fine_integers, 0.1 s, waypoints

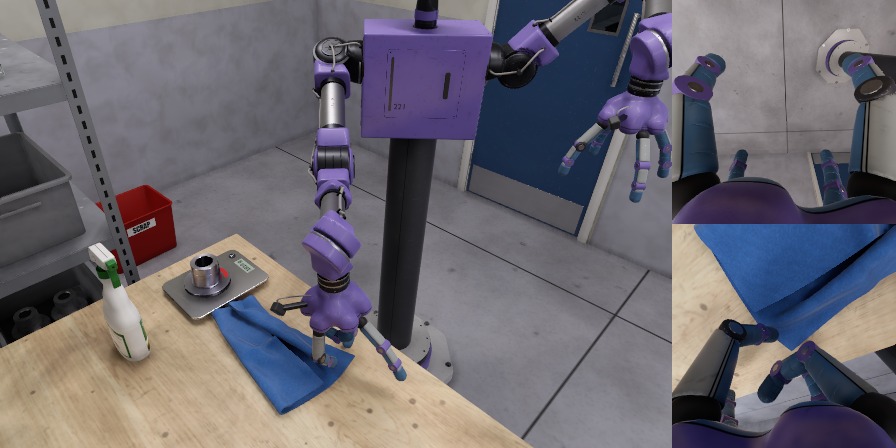R 782 -205 41, 4 5 -100, -87 50 -1, 39, tips 0 -24 176, -25 0 113, 0 34 179, -140 0 160. L 444 406 299, 0 0 -100, 0 -100 0, 195, tips 0 110 179, 110 0 179, 0 -110 179, -110 0 179. Camera 1447 -177 816, -82 -4 -57, -5 100 0
78158,-20540,4135,-15470,26672,397,3865,0,-2389,17646,-2531,0,11304,21,3436,17924,-14041,0,16046,44408,40555,29946,-31407,1,-5,19540,0,10978,17881,10986,0,17877,2,-10986,17877,-10986,-5,17877

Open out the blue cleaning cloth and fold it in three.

78303,-20455,2015,-15564,26581,553,3854,0,-2366,17674,-2536,0,11279,21,3387,17926,-14041,0,16048,44402,40561,29936,-31415,-1,-1,19540,0,10979,17881,10987,0,17877,2,-10986,17877,-10987,-5,17877
